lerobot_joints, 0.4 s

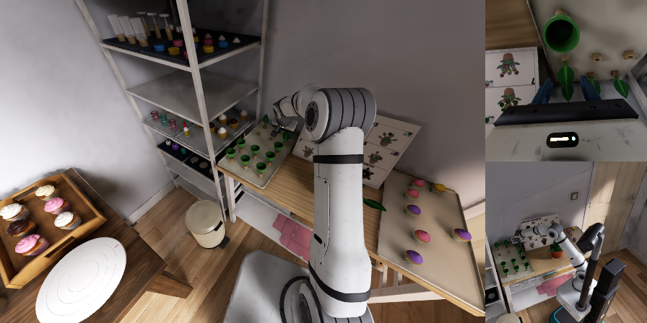R joints -22 38 85 -29 37 56, 730 203 111, 48 -12 -87, 23 97 -1, 56. Torso joints 391. Base. Camera -1 177 641, 64 23 -74, 34 -94 0
{"j1.pos": -22.2, "j2.pos": 38.0, "j3.pos": 84.6, "j4.pos": -29.3, "j5.pos": 36.6, "j6.pos": 56.2, "grip.pos": 51, "t1.pos": 390.5, "forward.pos": 0.0, "left.pos": 0.0, "turn_left.pos": 0.0}

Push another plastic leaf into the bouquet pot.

{"j1.pos": -21.6, "j2.pos": 39.7, "j3.pos": 83.9, "j4.pos": -29.9, "j5.pos": 34.9, "j6.pos": 56.9, "grip.pos": 51, "t1.pos": 390.5, "forward.pos": -0.1, "left.pos": 0.0, "turn_left.pos": 0.0}
